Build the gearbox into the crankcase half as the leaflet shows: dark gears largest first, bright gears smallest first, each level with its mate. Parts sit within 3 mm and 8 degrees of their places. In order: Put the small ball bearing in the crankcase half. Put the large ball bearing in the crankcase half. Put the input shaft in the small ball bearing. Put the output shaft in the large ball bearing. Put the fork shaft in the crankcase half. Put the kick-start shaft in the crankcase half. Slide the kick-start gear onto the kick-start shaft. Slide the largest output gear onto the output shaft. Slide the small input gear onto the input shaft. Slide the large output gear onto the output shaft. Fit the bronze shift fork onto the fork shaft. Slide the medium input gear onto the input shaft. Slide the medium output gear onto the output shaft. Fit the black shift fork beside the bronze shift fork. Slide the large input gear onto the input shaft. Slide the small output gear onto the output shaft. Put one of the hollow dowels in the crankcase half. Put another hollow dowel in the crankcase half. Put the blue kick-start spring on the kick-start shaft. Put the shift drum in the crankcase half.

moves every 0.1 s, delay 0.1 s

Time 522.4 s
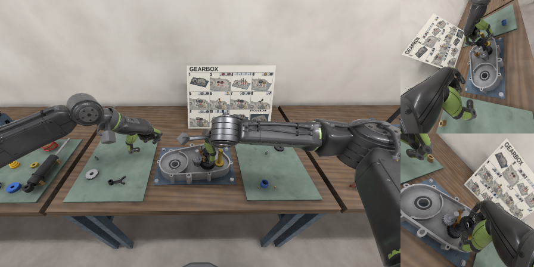C543 R507615345502600498485502599023t517520607i517573607m506545564r490542557l478541552e586563307 L452607344500600500419500441028t516483607i516424607m506456574r490459566l478461560e379563278 E500543

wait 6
R501499499
R501500499
R501501499
R501501499
R501501499
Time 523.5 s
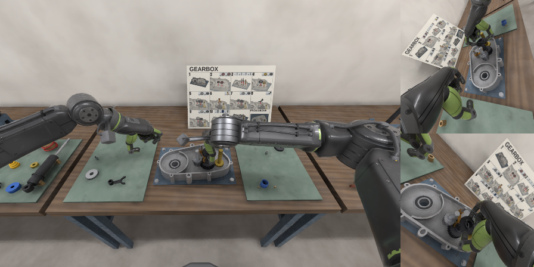C543 R507616345502600498484502599023t517520607i517573607m506545564r490542557l478541552e586563307 L452607344500600500419500441028t516483607i516424607m506456574r490459566l478461560e379563278 E500543

R501501499
R501501499t499504499i500497500
R501501499
hold
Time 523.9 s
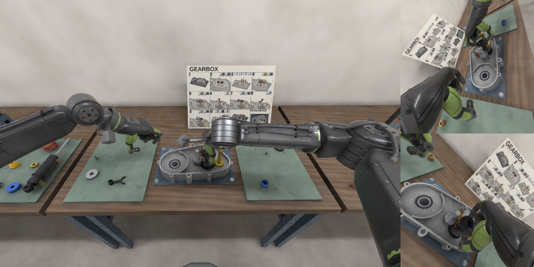C543 R507617345502600498485502599023t517520607i517573607m506545564r490542557l478541552e586564307 L452607344500600500419500441028t516483607i516424607m506456574r490459566l478461560e379563278 E500543

R501500499t500504499i500496499
hold
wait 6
R501501499
R501502499
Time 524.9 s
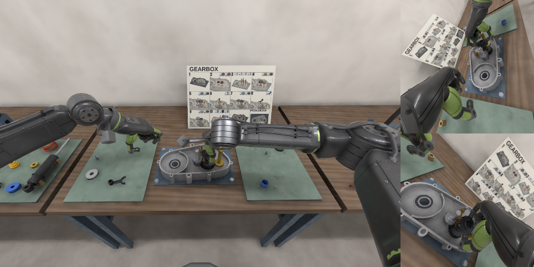C543 R507617345502600498485502599023t516521606i517573607m506545564r490542557l478541552e586564307 L452607344500600500419500441028t516483607i516424607m506456574r490459566l478461560e379563278 E500543

R501503499
R501504500t500503499i500497499
Rt500501500i500499500
Rt500499500i500501500
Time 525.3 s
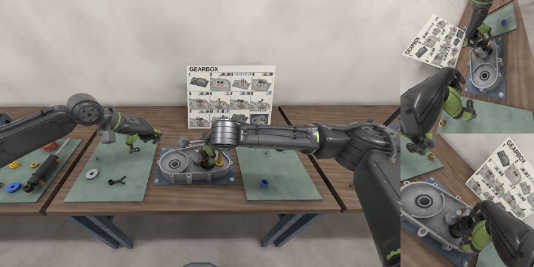C543 R507618345502600498485502599023t516521606i517573607m506545564r490542557l478541552e586565307 L452607344500600500419500441028t516483607i516424607m506456574r490459566l478461560e379564278 E500543

Rt498497501i500503500
Rt499495501i500505500
R501501499i499504500
R501499498500500500500
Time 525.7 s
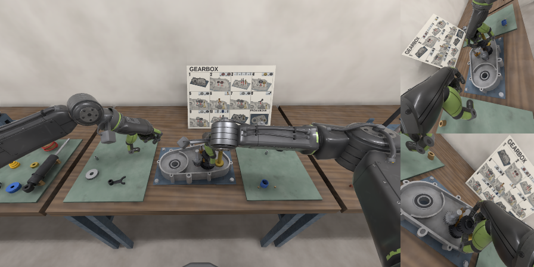C543 R507619345502600498485502599029t515517607i516577607m506545564r490542557l478541552e586565307 L452607344500600500419500441028t516483607i516424607m506456574r490459566l478461560e379564278 E500543

Rm500499504r500499502l500500502
Rm500500506r500497504l501497503
Rm500500506r500498506l501498505
Rm500500505
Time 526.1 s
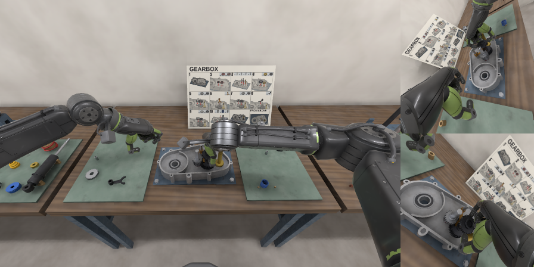C543 R507619345502600498485502599030t515516607i516578607m506544569r490540560l479539555e586565307 L452607344500600500419500441028t516483607i516424607m506456574r490459566l478461560e379563278 E500543

Rm500499504r500501503l500500503
Rr500500502
Rr500500502l500500502
hold
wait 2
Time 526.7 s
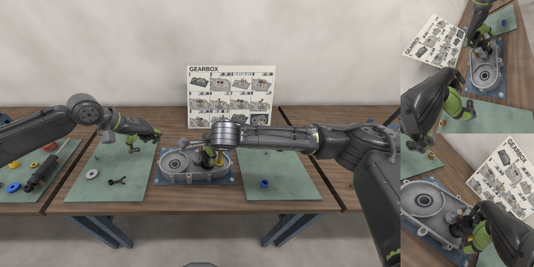C543 R507619345502600498485502599030t515516607i516578607m506543574r490540565l479539559e586565307 L452607344500600500419500441028t516483607i516424607m506456574r490459566l478461560e379563278 E500543

hold
R501493499
R500487499
R500485500
R500486498
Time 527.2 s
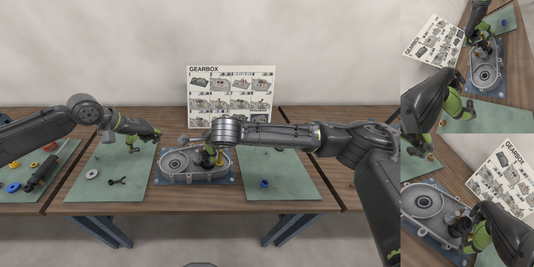C543 R507615345502600498485502599030t515516607i516578607m506543574r490540566l479539559e586564307 L452607344500600500419500441028t516483607i516424607m506456574r490459566l478461560e379563278 E500543

R499491492
R498497487
R498500486
R498501489
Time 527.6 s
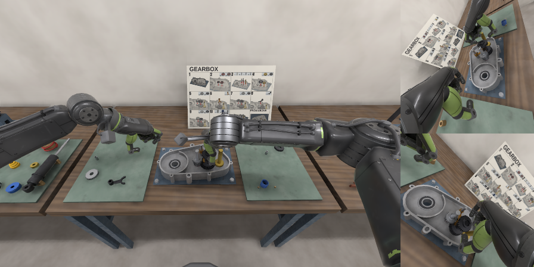C543 R506613341502600498485502599030t515516607i516578607m506543574r490540566l479539559e586562307 L452607344500600500419500441028t516483607i516424607m506456574r490459566l478461560e379563278 E500543

R499502494
R500503498
R501503500
R501503500e500498500
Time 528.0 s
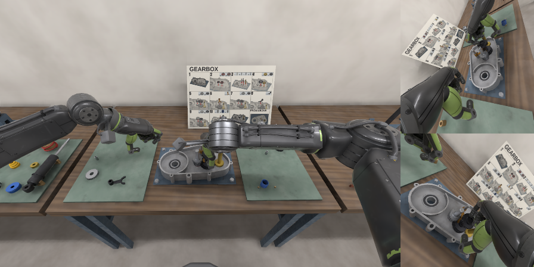C543 R505614339502600498485502599030t515516607i516578607m506543574r490540566l479539559e585563308 L452607344500600500419500441028t516483607i516424607m506456574r490459566l478461560e379563278 E500543

R501503500
R501501500
hold
R501499499
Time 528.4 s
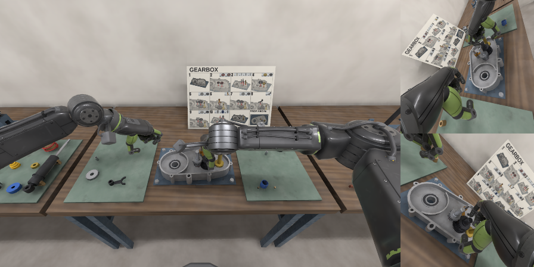C543 R505616340502600498485502599030t515516607i516578607m506543574r490540566l479539559e585564307 L452607344500600500419500441028t516483607i516424607m506456574r490459566l478461560e379564278 E500543

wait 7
R501491499 L498499498500497500500t500499500i500501500
R501481499 L494500497500492500500t500496499i500503499m500500498r500500498l501499498
R502472500 L489502494500487500500t500498500i500501500m500501500r500501500l501500500
R504468501500499500500 L485503491500484500500t500497500i500503500m500500499r500500499l500500499
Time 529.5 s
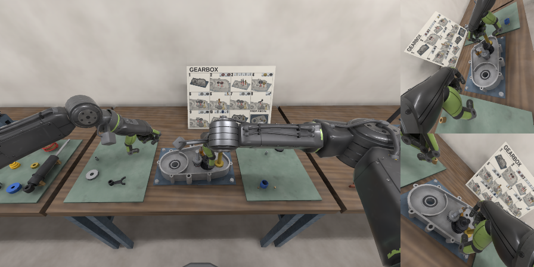C543 R505612340502600498485502599030t515516607i516578607m506543574r490540566l479539559e585562307 L451607343500600500423500436027t516482606i516425607m506456574r490459565l479461559e378564276 E500543

R513475502500495500500 L485503490500483500500t500497501i500503501m500500501r500500501l500500501
R524487503500490500500 L487504490499483500500t500499500i500502500
R532495503500487501500 L488504491499483501500t501498500i501503500
R535498503501486501500 L487504492500483501500t501498500
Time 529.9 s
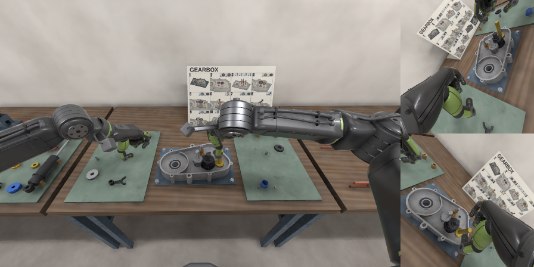C543 R511602341503600498477502597030t515516607i516578607m506543574r490540566l479539559e592557305 L445609340501600499441500419022t516478607i517428608m506456574r490460565l479461559e374563269 E500543

R536499504501485501500e537500473 L486504492500482501500t500501500i500501500
R535499504500485501500 L485504491499482500500t500498499i500503499m500500499r500500499l500500499
R535500505500486501500 L485504491499483500500t500498500i500501500m500500501r500500501l501500500
R534502504501486501500 L485504492500483501500t500498500i500502500m500500499r501500500
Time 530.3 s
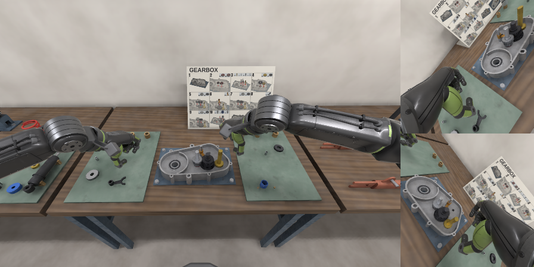C543 R526602343501600499456501590030t515516607i516578607m506543574r490540566l479539559e608558293 L438612336500600499465499406020t517478606i517430607m506456574r490460565l479461559e371563263 E500543

R533504503501486501500 L486505493500482501500t500501500i500499500m500500501r500500501
R532506503500486500500 L487506493500483500500t501500500i500499500
R530507503500486500500 L487507494499483500500
R528508503500486500500 L487508494499482500500t500499500
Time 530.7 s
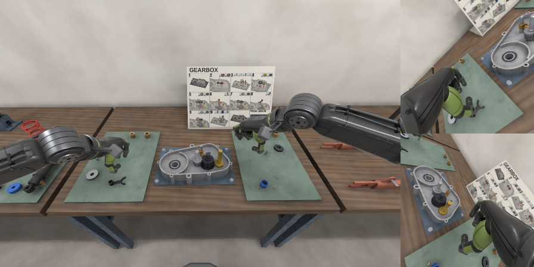C543 R540604345500600500438500578030t515516607i516578607m506543574r490540566l479539559e618560283 L431615333500600499491499400018t517476606i517431607m506456575r490460566l479461560e370563260 E500543

R524506503500488500500 L488508494500483500500
R518504503500491500500 L488508493500483500500
R513502501500494500500 L488509493499482500500
R508500500500496500500 L488509493499483501500
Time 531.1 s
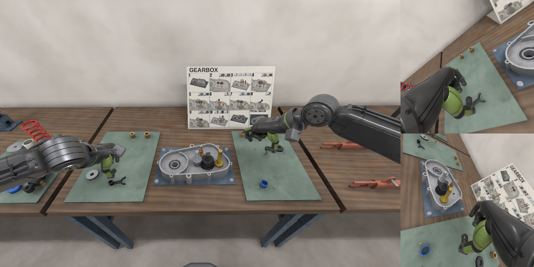C543 R551607347500600500425500566030t515516607i516578607m506543574r490540566l479539559e621561277 L425619331501600498518498402017t517475606i517430607m506456575r490460566l479461560e369564258 E500543

R504500500 L487508493499483501500
L487508493500483500500
L488510493500483500500
R500499498 L489511493499484500500
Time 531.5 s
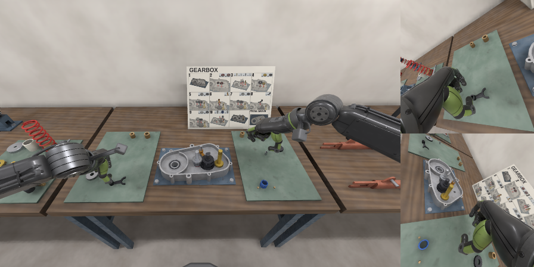C543 R553608348500600500422500563030t515516607i516578607m506543574r490540566l479539559e622561277 L420623328502600497544497410017t517475606i517430607m506456575r490460566l479461560e370566259 E500543

L493515496499490500500
L496517498
L499515498
L501510499
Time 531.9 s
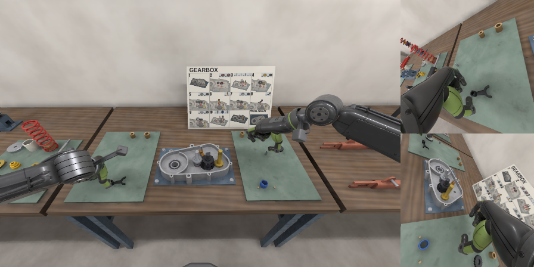C543 R553608347500600500423500563030t515516607i516578607m506543574r490540566l479539559e622561277 L416630326502600497557496418017t517475606i517430607m506456575r490460566l479461560e370568259 E500543

L501505499
hold
hold
hold
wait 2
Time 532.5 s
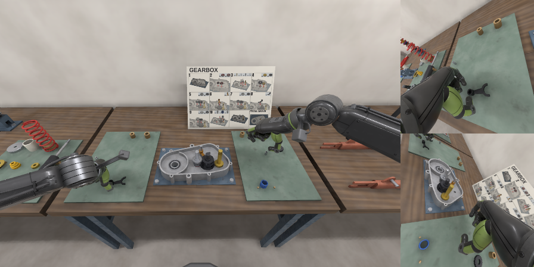C543 R553608347500600500423500563030t515516607i516578607m506543574r490540566l479539559e622561276 L416633326502600497557496418017t517475606i517430607m506456575r490460566l479461560e371569259 E500543

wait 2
L501502500e500498503
Re500498501 L501505500
L500507500
L500508499
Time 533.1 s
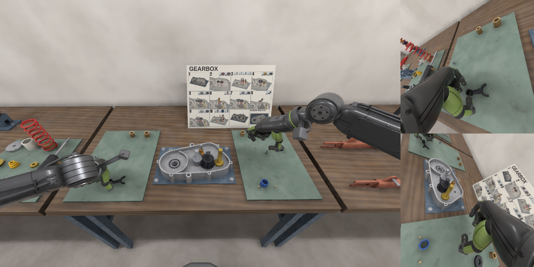C543 R555608346500600500423500564030t515516607i516578607m506543574r490540566l479539559e623561275 L419634326502600497556496418017t517475606i517430607m506456575r490460566l479461560e372569260 E500543

L500506500
L500505500
L500503499
L500501499
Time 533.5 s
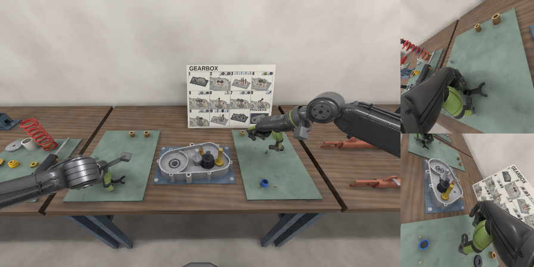C543 R555607346500600500423500564030t515516607i516578607m506543574r490540566l479539559e623560275 L419637326502600497556496418017t517475606i517430607m506456575r490460566l479461560e373570261 E500543

L500500499
hold
Lt500495500i500504500
hold
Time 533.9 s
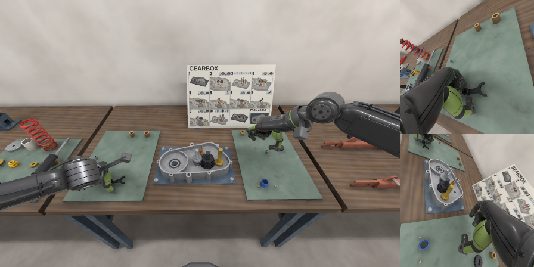C543 R555607346500600500423500564030t515516607i516578607m506543574r490540566l479539559e623560275 L419637326502600497556496418017t517475606i517430607m506456575r490460566l479461560e373571261 E500543

Li500504500
Li501504500
Li500504500
Lt500498500i500504500
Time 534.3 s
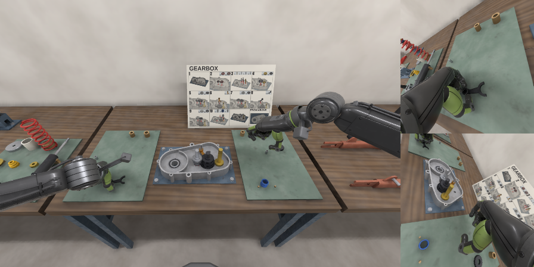C543 R555607346500600500423500564030t515516607i516578607m506543574r490540566l479539559e623560275 L419637326502600497556496418010t517470606i518436607m506456575r490460566l479461560e373571261 E500543

Lt500497500i500504500
Lt501497500i501504500
Lt500499500i500502500
Lt500499499i500501499m500500499r500500499
Lt501497498i501503498m500500497r500500497l500500498
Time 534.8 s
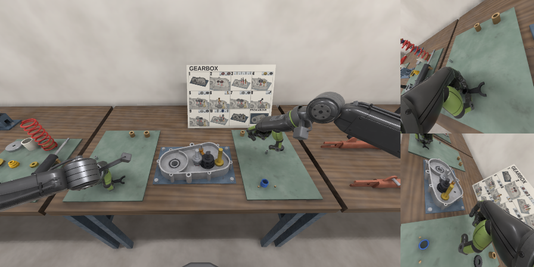C543 R555607346500600500423500564030t515516607i516578607m506543574r490540566l479539559e623560275 L419637326502600497556496418006t517469607i518440608m506456575r490460566l479461560e373571261 E500543

Lt501496498i501504498l500500497
Lt501495498i501506498m500500497r500500497
Lm500500497r500500497l501500497
Lm500500497r500500497
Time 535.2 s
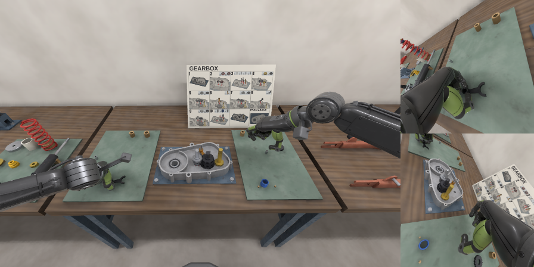C543 R555607346500600500423500564030t515516607i516578607m506543574r490540566l479539559e623560275 L419637326502600497556496418005t518468606i518440608m506456571r490460563l479461557e373571261 E500543

Lm500500497r500500497l501499498
Lm500500497r500499497l500500498
L500498499
L500496499m500500497r500499497l500500498
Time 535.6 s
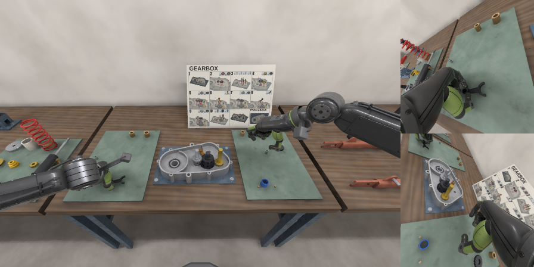C543 R555607346500600500423500564030t515516607i516578607m506543574r490540566l479539559e623560275 L419637326502600497556496418005t518467606i518440608m506456567r490459559l479460554e373570261 E500543

L500493499
L501490498t500496498i501506497m500500497r500499498
L501489498m500499498l500499499
L501489499
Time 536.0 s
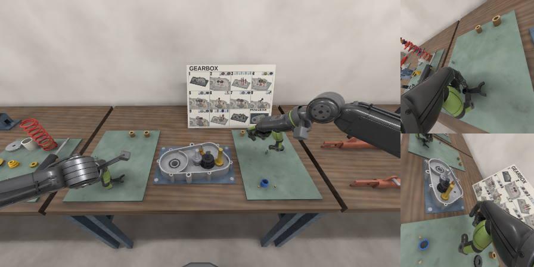C543 R555607346500600500423500564030t515516607i516578607m506543574r490540566l479539559e623560275 L419634326502600497556496418005t518467606i518440608m506456564r490458557l479460552e372570260 E500543

L500491500m500499499r499499499l500499499
L500495500
hold
hold
